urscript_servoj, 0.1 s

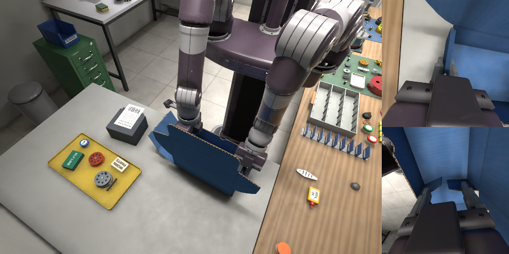R joints -12 31 43 88 -1 18 -75, 416 -113 85, 1 0 -100, 100 -3 1, 77. L joints -16 61 10 119 9 -41 3, 445 104 33, 50 -4 -86, -7 -100 0, 14. Torso joints 782. Base. Camera 773 82 710, -53 -28 -80, -46 89 0
servoj([-0.2120, 0.5355, 0.7479, 1.5346, -0.0202, 0.3123, -1.3126]) # right
rq_move(47) # right
servoj([-0.2736, 1.0708, 0.1831, 2.0761, 0.1536, -0.7122, 0.0576]) # left
rq_move(217) # left
set_torso([0.782])
set_base([0.000, 0.000, 0.0000])

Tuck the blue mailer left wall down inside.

servoj([-0.2066, 0.5690, 0.7495, 1.5130, 0.0050, 0.3113, -1.3440]) # right
rq_move(42) # right
servoj([-0.2655, 1.0809, 0.1809, 2.0635, 0.1489, -0.6982, 0.0536]) # left
rq_move(225) # left
set_torso([0.781])
set_base([0.000, 0.000, -0.0004])
